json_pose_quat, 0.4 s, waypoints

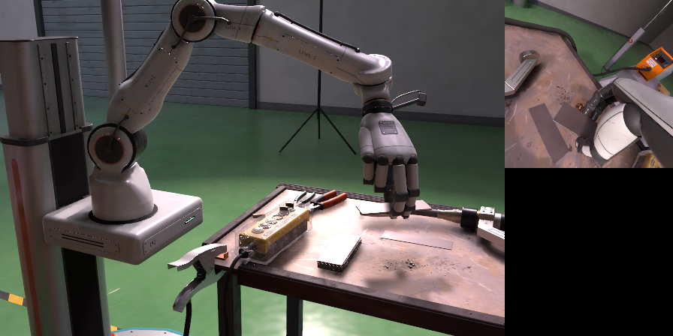R 705 117 95, 1 2 -100, 50 -87 -1, 44, tips 21 33 176, 34 98 178, 9 99 178, -14 61 80, -31 59 73. Camera 898 -951 486, -43 86 -28, 90 44 -1
{"arm": {"position": [0.705, 0.117, 0.095], "rotation": [0.007, -0.966, -0.259, -0.005], "gripper": 0.044, "thumb": [0.021, 0.033, 0.176], "index": [0.034, 0.098, 0.178], "middle": [0.009, 0.099, 0.178], "ring": [-0.014, 0.061, 0.080], "little": [-0.031, 0.059, 0.073]}}

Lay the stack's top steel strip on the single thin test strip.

{"arm": {"position": [0.736, 0.149, 0.079], "rotation": [0.010, -0.996, -0.084, -0.002], "gripper": 0.030, "thumb": [0.023, 0.055, 0.171], "index": [0.033, 0.086, 0.175], "middle": [0.009, 0.090, 0.174], "ring": [-0.014, 0.061, 0.079], "little": [-0.030, 0.059, 0.073]}}
